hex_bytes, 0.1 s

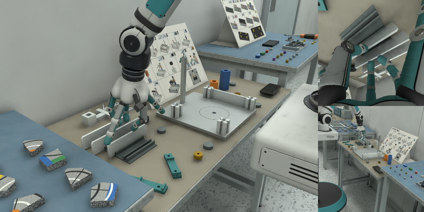R -90 387 718, -15 98 12, -77 -19 61, 31, tips 0 -24 147, 113 -37 129, 13 19 146, -14 19 147, -112 -36 130. Base. Camera 471, 0 42 91, 100 0 0

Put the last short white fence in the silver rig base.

8017F8825800800800CD5800800800800800800800800800800800800800800800800800800
